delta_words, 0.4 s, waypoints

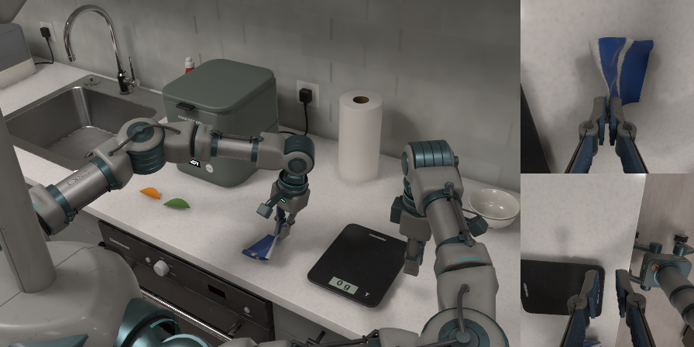R 229 706 695, 0 100 0, -46 0 -89, 19. L -6 823 930, -19 98 5, -73 -18 65, 3. Base. Camera 888, -4 58 82, 100 7 0

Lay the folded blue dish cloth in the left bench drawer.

L left 29 up 88 away 26 tipnear 6 tipright 3 close 3
